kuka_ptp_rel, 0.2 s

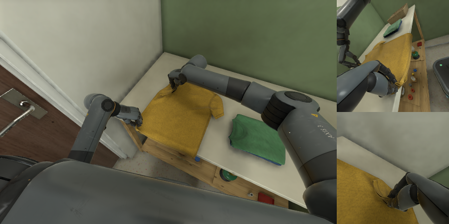R joints 67 24 -76 70 71 -41 4, 647 86 843, 0 0 -100, 54 84 0, 0, tips 16 38 125, 24 51 125, 6 51 126, -13 47 121. L joints -17 21 1 129 53 -88 -51, 384 240 809, 0 0 -100, -43 90 0, 0, tips 17 -43 124, 25 -60 124, 6 -55 127, -13 -51 121. Torso joints 660. Base. Head 11 57. Camera 119 14 1401, 53 11 -84, 20 -98 0

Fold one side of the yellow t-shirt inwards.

R: PTP_REL {A1 0.07, A2 1.52, A3 0.57, A4 1.40, A5 0.55, A6 -0.67, A7 -0.42}
R: GRIP(0.2)
L: PTP_REL {A1 0.48, A2 0.29, A3 0.23, A4 2.16, A5 0.39, A6 -1.61, A7 2.11}
